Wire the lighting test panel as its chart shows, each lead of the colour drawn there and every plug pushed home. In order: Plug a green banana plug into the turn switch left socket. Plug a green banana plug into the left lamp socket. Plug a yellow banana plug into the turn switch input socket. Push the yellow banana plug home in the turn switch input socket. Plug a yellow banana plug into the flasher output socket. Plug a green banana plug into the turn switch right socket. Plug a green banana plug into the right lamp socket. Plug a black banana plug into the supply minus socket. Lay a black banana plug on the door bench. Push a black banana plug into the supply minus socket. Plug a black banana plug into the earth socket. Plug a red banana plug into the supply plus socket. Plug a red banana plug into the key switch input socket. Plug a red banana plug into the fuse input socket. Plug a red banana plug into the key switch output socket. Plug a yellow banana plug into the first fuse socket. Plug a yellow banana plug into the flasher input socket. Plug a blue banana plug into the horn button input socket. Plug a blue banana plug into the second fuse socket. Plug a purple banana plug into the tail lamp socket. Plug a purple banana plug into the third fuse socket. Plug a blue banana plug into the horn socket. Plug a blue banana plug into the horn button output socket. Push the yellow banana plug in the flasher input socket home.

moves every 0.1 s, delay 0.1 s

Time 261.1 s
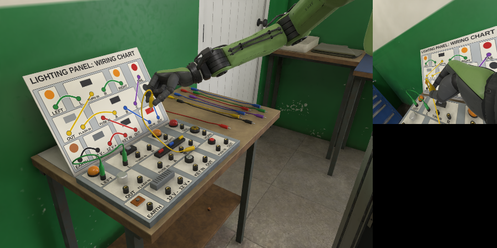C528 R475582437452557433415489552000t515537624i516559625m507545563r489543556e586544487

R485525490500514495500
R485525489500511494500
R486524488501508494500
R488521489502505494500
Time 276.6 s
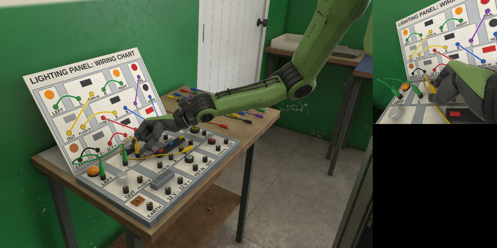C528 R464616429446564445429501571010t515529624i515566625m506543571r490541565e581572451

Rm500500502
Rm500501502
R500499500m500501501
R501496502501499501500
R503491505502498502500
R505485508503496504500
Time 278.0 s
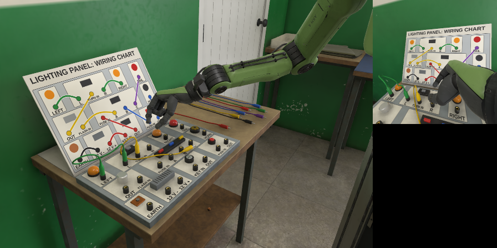C528 R476600441455580461422486561011t515529624i515565625m506544574r490540565e588559473

R525501520513505488500
R526501521513505488500
R527501522513505488500
R529502522513506488500
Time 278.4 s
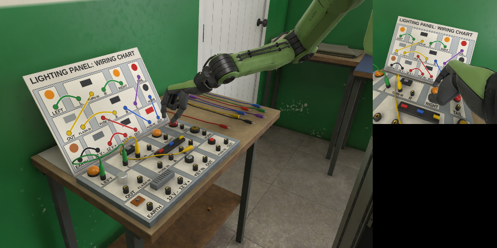C528 R487601451468593481424487564011t515529624i515565625m506544574r490540565e590552480

R530502522513507488500
R530501523513507488500
R530500523513507488500
R530501523512508487500
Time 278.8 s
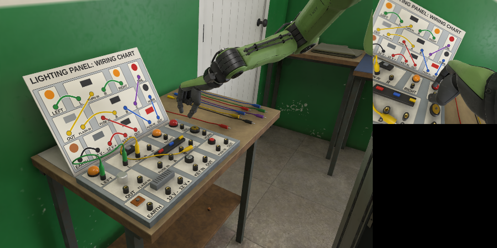C528 R500602462484599501428488568011t515529624i515565625m506544574r490540565e591546485

R531502523512509487500
R532501523512509488500
R533501524511509488500
R533501524511510488500
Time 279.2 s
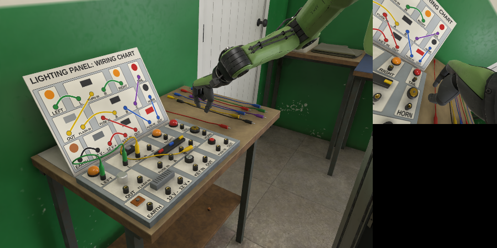C528 R514603473504598519435488575011t515529624i515565625m506544574r490540565e593543487

R533501523511510488500
R533502523510511488500
R533505522509512488500
R534510520508513489500
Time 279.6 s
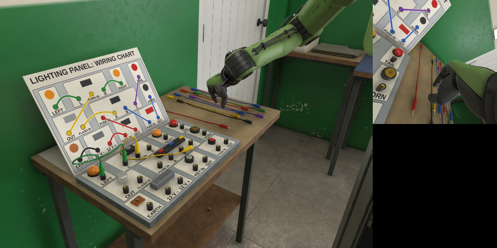C528 R530604484524592531445487582011t515529624i515565625m506544574r490540565e595542488

R533514517506514490500
R531517515505514491500
R526518511503512493500
R521517508502510495500
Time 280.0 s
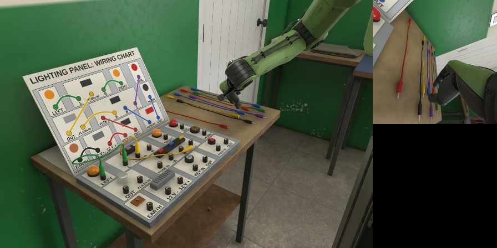C528 R545610492544584532460486591011t515529624i515565625m506544574r490540565e598545486

R515513505501508496500
R510509502501505498500
R505505501500502499500
hold
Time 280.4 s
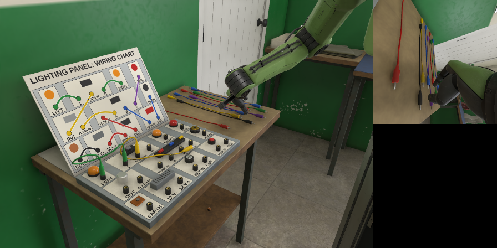C528 R552616494553580528470487595011t515529624i515565625m506544574r490540565e601549482

hold
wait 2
R500499500
R500494500e500496500
R500487500e500488500
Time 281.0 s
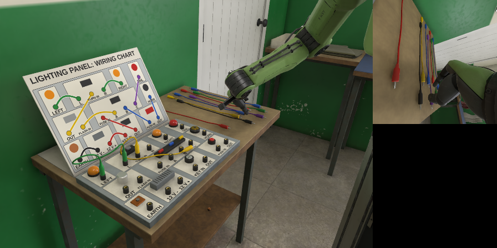C528 R553616495553580528471487595011t515529624i515565625m506544574r490540565e601549482

R500480500e500481500
R501479500e500479500
R501482500e500483500
R500490500
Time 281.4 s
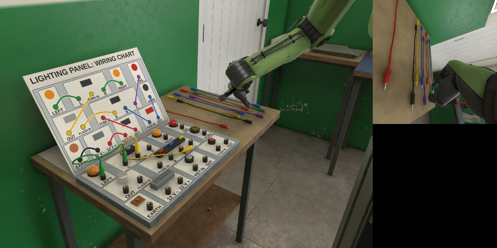C528 R553608494553580528470487595011t515529624i515565625m506544574r490540565e601542482

hold
hold
R500500500500501500500
hold
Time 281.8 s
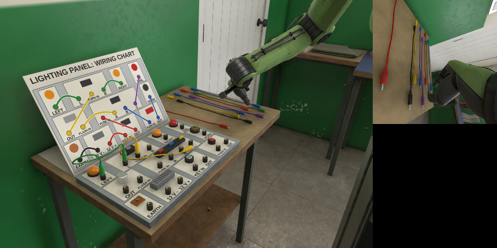C528 R553606494553580528471487595011t515529624i515565625m506544574r490540565e601539482

hold
B500500504
B500500515
B500500529
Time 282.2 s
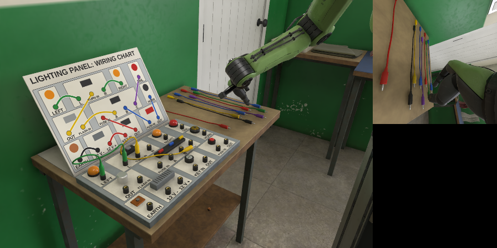C528 R552606494553580528471486595011t515529624i515565625m506544574r490540565e600540482

R499499499 B500500542
B500500553
R499499499 B500500563
B500500570
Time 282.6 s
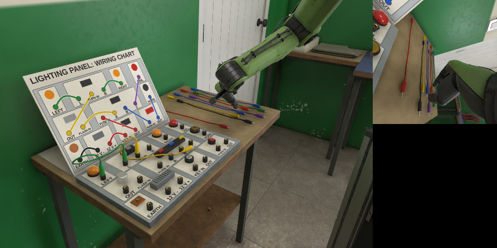C528 R538606484549580535458486590011t515529624i515565625m506544574r490540565e589540479

B500500574
B500500576
B500500576
B500500574
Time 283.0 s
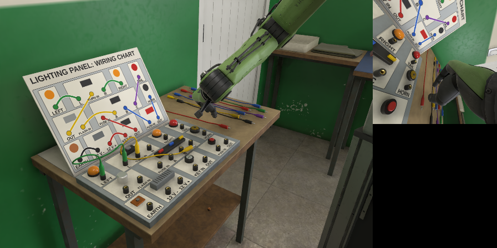C528 R517606464540580545439486578011t515529624i515565625m506544574r490540565e568540471

B500500568
B500500560
B500500549
B500500538
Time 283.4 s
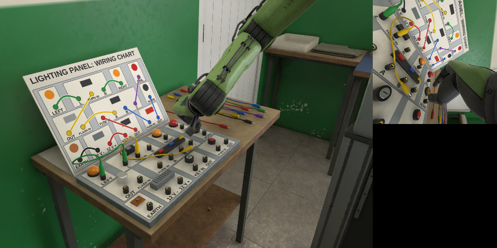C528 R502606442531580552425486565011t515529624i515565625m506544574r490540565e551540459

B500500525
B500500512
R501500501
hold
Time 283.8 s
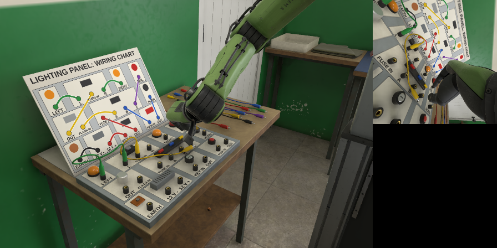C528 R499606435527580554421486560011t515529624i515565625m506544574r490540565e545540453

hold
R500500500
hold
hold
